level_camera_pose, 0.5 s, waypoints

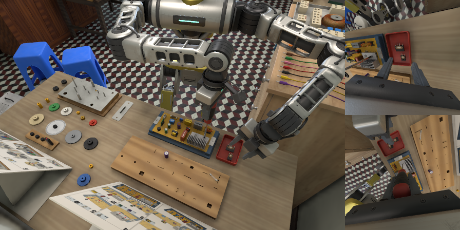R 103 502 422, -1 100 0, -60 -1 -80, 29. L 214 623 357, -31 94 15, 64 32 -69, 50. Base. Camera 673, -2 77 64, 100 2 0
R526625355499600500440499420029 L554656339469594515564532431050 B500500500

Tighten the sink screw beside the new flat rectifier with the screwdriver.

R526626355500600500402500518000
